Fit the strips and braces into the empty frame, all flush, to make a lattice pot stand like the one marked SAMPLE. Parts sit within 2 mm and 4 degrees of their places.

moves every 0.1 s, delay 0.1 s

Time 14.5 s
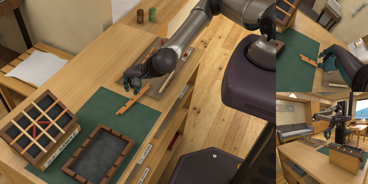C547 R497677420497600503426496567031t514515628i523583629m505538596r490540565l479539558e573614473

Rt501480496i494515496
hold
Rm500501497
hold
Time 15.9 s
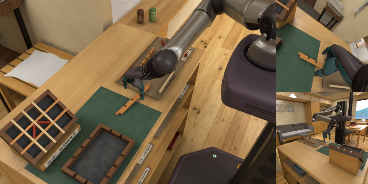C547 R499684424499600501424498565048t516504625i515590626m506543574r490540566l479539559e578614474

R505522513499497499500t500505493i500490485
R504517510499498499500t500510485i501489483
R503511507t500510484i501490490
R502506504t500510488i501491496
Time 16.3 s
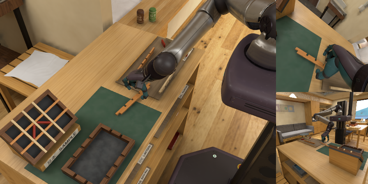C547 R500691428500600500422500563031t516514612i516577608m506543574r490540566l479539559e581614475

Rt501510494i501496499
Rt500501500
Rt500503499i501495498m500500498r500500499l500500499
Rt500502500i500498500m500501500r500500501l500500501
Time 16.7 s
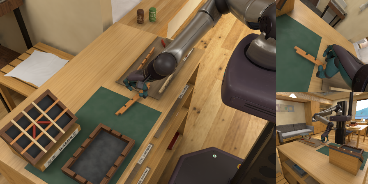C547 R500691428500600500422500563023t516520607i517571607m506543574r490540566l479539559e582614475

Rm500500501
Rt501500500i500499501m500500501r500500501l500500501
Rt501504499i501495499m500500498r500500498l500500498
R501500499t500502499i500498499m500500499r500500499l500500499e502504500
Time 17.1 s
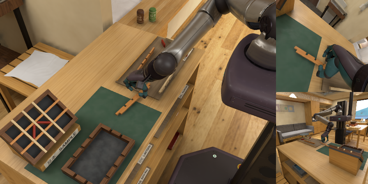C547 R500691428500600500422500563018t517523606i517568607m506544574r490540566l478539560e582614475

R501502500t500501500i500502500
R501505500i499503501m500500501r500500501
R500508500m500500501
R500511499t500501500
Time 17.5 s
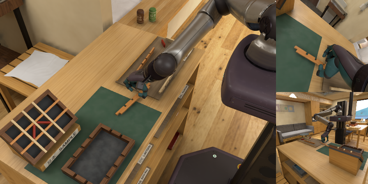C547 R500693428500600500422500563017t517524606i517569608m506544574r490540566l478539559e582615475

R499513498t500501500e494501498
R499514499t500502500i500498500
R499514499500500500500t500501500i500499500
R500512499
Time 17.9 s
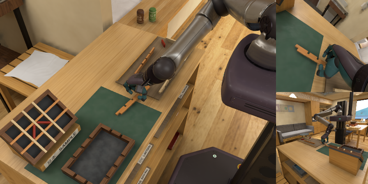C547 R500697428500600500422500563015t517526606i517568608m506544574r490540566l478539559e580616474

R500508499e492497500
R500505500
hold
hold
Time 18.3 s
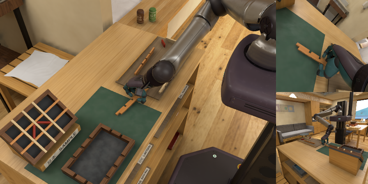C547 R500700428500600500422500563015t517526606i517569608m506544574r490540566l478539559e578616474

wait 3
R501500499
R501501499
hold
R501501500
R500501500
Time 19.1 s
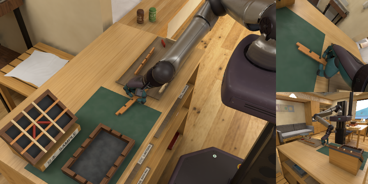C547 R500700428500600500422500563015t517526606i517569608m506544574r490540566l478539559e578616474

R500501500
R500501500
R501501499
R501501499
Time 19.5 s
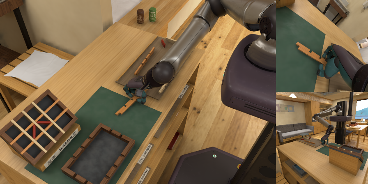C547 R500701428500600500422500563015t517526606i517569608m506544574r490540566l478539559e578616474

hold
hold
R501500500
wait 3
R501500501
R502501501
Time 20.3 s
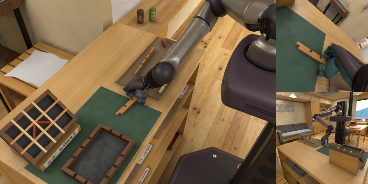C547 R500701428500600500422500563015t517526606i517569608m506544574r490540566l478539559e578616474

hold
R501501500
R501501500
hold
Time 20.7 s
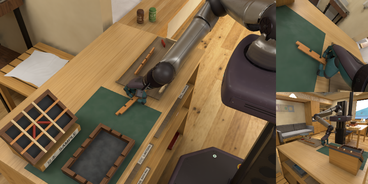C547 R500702428500600500422500563015t517526606i517569608m506544574r490540566l478539559e578616474

R501501500
R501501500
hold
R501502500t500499500
hold
R501501500
Rt500499501
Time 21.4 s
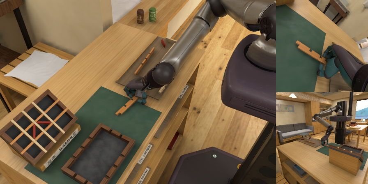C547 R500702429500600500422500563016t517525606i517569608m506544574r490540566l478539559e578616474

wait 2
Rt501504501i501495500
R501500499
hold
Rt500503500i500495500
Rt500503500i500495500
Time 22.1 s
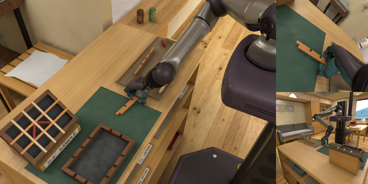C547 R500702428501600500422501562011t517527606i518564608m506544574r490540566l478539559e578616474

Rt500499500i500495500
Rt501500500i500499500
Rt501503499i501498498m500500498r500500499l501500499
Rm500500497r500500497l501500497
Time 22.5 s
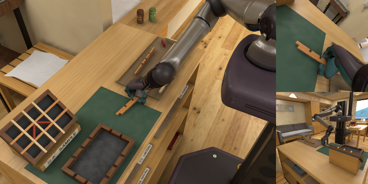C547 R500702428500600500422500563009t517528606i518561608m506544574r490540566l478539559e578616474

Rt501504499i501496498m500500497
Rm500500497r500500497
R500498500m500500497r500500497l500500498
R501497500m500500497l500500498
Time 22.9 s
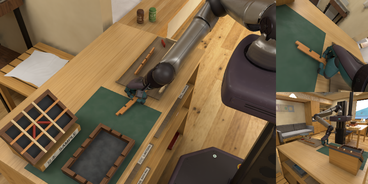C547 R500702428500600500422500562007t518531606i518561608m506544570r490540562l479539556e578616474

R501494500m500500497r500500497l500501498
R501492499t499500500i500496499m500500497r500501498l500501498
R501491499i500497499m500500499l500501499
R500492499r500501500
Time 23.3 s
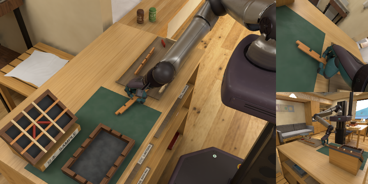C547 R500701428500600500422500563007t518530606i518561608m506544566r490541559l479540553e578615474

R500494500m500500501l500500501
Rm500500501
R501498500
hold
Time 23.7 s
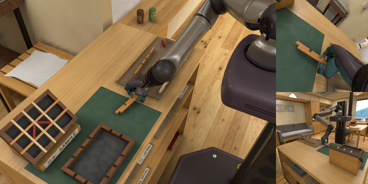C547 R500699428500600500422500563007t517530607i518561608m506544567r490541560l478540554e578614475

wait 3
R501496500
R500492499
R499486498e500495501
R498482494501500501500
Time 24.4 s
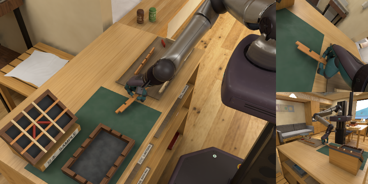C547 R500697428500600500422500563007t517530607i518561608m506544567r490541560l478540554e578613475

R495480486501499502500
R491481476502498503500
R487485467503498504500e473509489
R484489461503497505500
